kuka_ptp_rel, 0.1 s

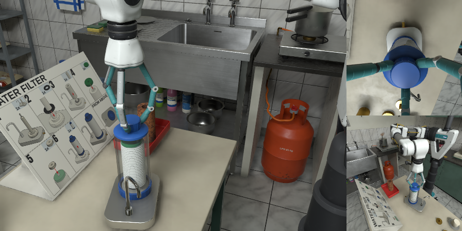R joints 98 11 -98 79 -81 85 87, 513 96 234, 0 0 -100, -94 34 0, 41, tips 0 -25 198, 25 13 199, -22 16 199. Torso joints 474. Camera 229 685 618, 25 -83 -49, -96 -29 0

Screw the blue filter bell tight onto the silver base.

PTP_REL {A1 -0.02, A2 0.15, A3 0.02, A4 0.12, A5 0.03, A6 -0.15, A7 1.39}
GRIP(25.6)
